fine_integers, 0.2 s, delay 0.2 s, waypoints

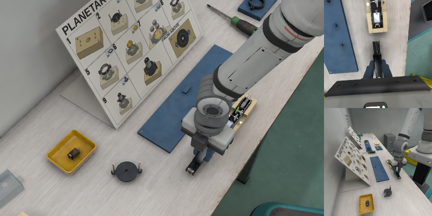R 484 -11 31, 0 0 -100, -90 44 0, 22. Base. Camera 529 542 955, 6 -58 -81, -99 -15 3
48419,-1116,3113,-16593,26674,57,2182,0,0,0

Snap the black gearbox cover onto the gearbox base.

47664,-2572,5840,-16476,26748,60,36,1,0,-1
